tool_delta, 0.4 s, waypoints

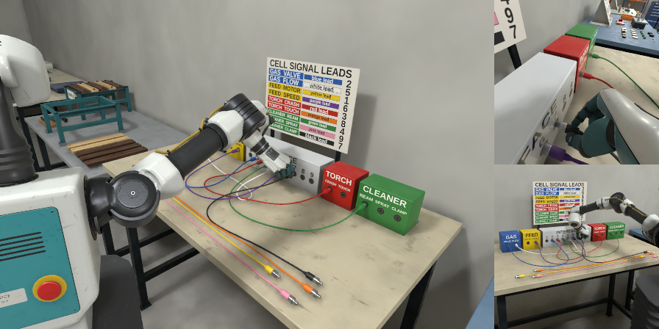R 154 529 1065, 37 86 34, 68 0 -74, 2, tips 16 36 124, 16 60 125, 6 45 62, -10 43 56, -22 41 51. Base. Camera 587, 0 42 91, 100 -1 0

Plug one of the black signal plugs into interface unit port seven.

R503497501497500505498t505533483i506467484m500499501r500500500l501499501 B500500500
